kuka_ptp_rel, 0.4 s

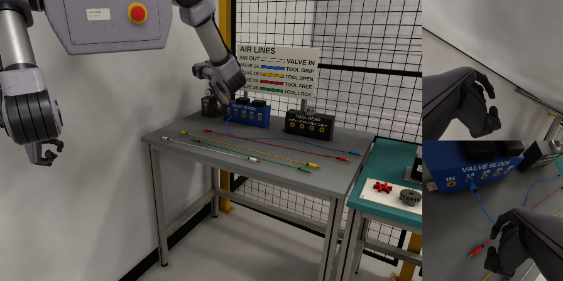R joints 4 32 87 27 -100 120, 396 -485 87, 20 45 -87, -50 -71 -49, 5, tips 16 32 109, 22 61 109, 5 43 74, -11 40 66, -27 38 59. L joints -50 -3 138 15 -72 92, 181 187 120, 28 -78 -56, -11 -60 79, 5, tips 16 -32 108, 22 -61 109, 5 -44 74, -11 -40 66, -27 -37 60. Torso joints 608. Base. Camera -881 142 559, 83 -40 -39, -44 -90 -2

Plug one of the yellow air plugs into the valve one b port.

R: PTP_REL {A1 0.57, A2 -9.43, A3 1.79, A4 -18.98, A5 -1.81, A6 -13.62}
L: PTP_REL {A1 0.00, A2 -0.11, A3 -0.01, A4 -0.03, A5 -0.02, A6 -0.08}
L: GRIP(5.7)
